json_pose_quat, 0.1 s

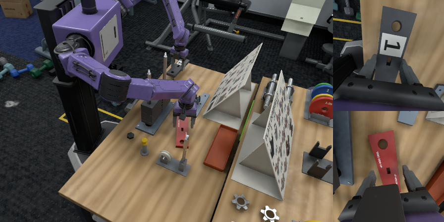R 536 -188 786, 0 0 -100, 99 17 0, 72. L 426 267 793, -1 0 -100, 95 -30 -1, 58. Base. Camera 589 -991 1631, -12 71 -69, 98 21 5
{"right": {"position": [0.536, -0.188, 0.786], "rotation": [0.001, -0.645, -0.764, 0.001], "gripper": 0.072}, "left": {"position": [0.426, 0.267, 0.793], "rotation": [0.002, -0.806, -0.592, 0.004], "gripper": 0.058}, "base": [0.000, 0.000, 0.000]}

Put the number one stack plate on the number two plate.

{"right": {"position": [0.535, -0.189, 0.786], "rotation": [0.001, -0.645, -0.764, 0.000]}, "left": {"position": [0.430, 0.247, 0.841], "rotation": [0.000, -0.801, -0.598, -0.001], "gripper": 0.048}}
